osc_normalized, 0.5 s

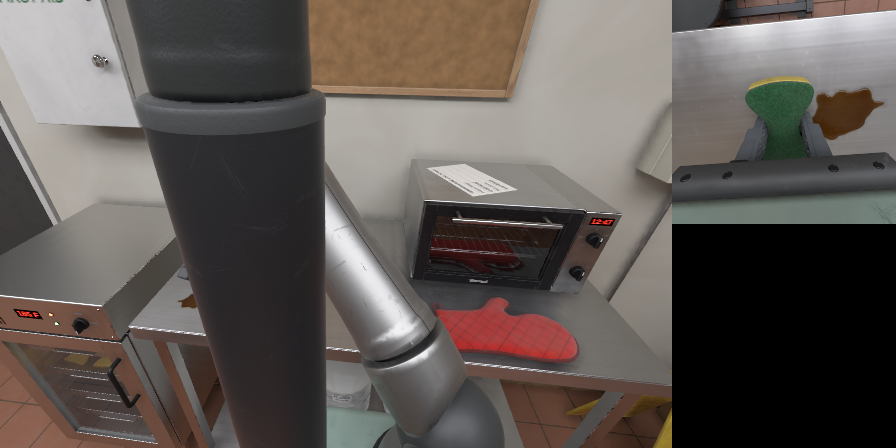R 376 464 23, -1 0 -100, -1 100 0, 36. Base. Camera -160 108 579, 86 10 -51, 12 -99 1

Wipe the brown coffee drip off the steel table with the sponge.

[-0.004, 0.381, -0.016, 0.007, -0.001, -0.003, 0.39, 0.000, 0.000, 0.000]
